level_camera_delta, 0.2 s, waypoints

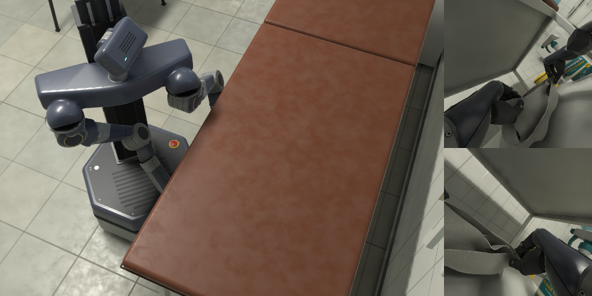R 3 1768 810, 58 65 -50, 49 -76 -42, 1, tips 19 35 126, 22 52 126, 5 50 126, -13 48 122, -27 49 109. L 88 1766 995, 19 59 -79, -12 81 57, 0, tips 26 -58 115, 21 -83 129, 7 -47 125, -12 -68 122, -28 -71 109. Camera 2073, 0 82 57, 100 0 0

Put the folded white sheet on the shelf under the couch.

R480523510505503506499t498523492i497485494m500495497r501497499l500500500 L479523509511507502500t493493496i499501500m498510494r500501499l500500500
